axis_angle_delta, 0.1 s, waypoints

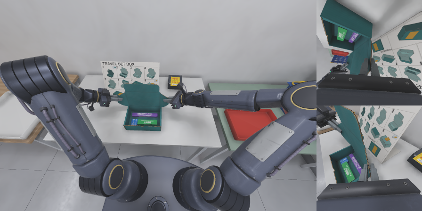R 490 3 174, 37 73 -58, 89 -45 0, 7. L 471 294 174, 46 -68 -57, 83 56 0, 7. Base. Camera 46 8 710, 59 6 -80, 10 -99 0

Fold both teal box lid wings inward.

right position: -0.8 0.6 0.0; rotation: -0.01 0.01 -1.00 11.7; gripper: 0.8
left position: -0.6 -0.8 0.0; rotation: 0.00 0.01 1.00 11.4; gripper: 0.8
